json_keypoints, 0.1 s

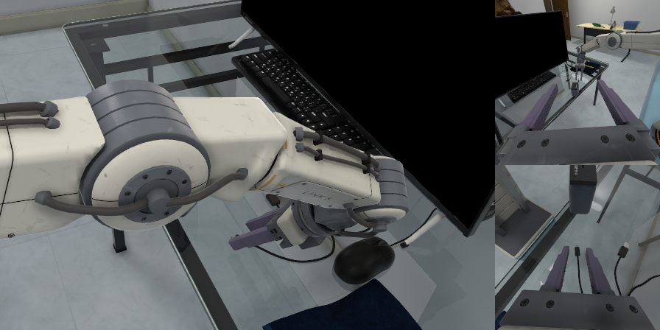R 798 -65 23, -30 56 -77, 88 47 0, 33. L 505 271 386, 62 -71 -34, -74 -67 5, 80. Camera 529 -484 601, 39 64 -67, 88 -46 8
{"right": {"points": [834.4, -133.3, 115.1, 774.9, -77.9, 23.0, 821.6, -53.1, 22.9]}, "left": {"points": [430.2, 355.9, 427.2, 467.9, 237.6, 388.8, 541.7, 304.8, 384.1]}}

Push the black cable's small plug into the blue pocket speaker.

{"right": {"points": [832.9, -133.1, 107.0, 773.5, -77.6, 14.8, 820.2, -52.9, 14.7]}, "left": {"points": [430.1, 355.9, 427.4, 467.7, 237.5, 388.9, 541.6, 304.8, 384.3]}}
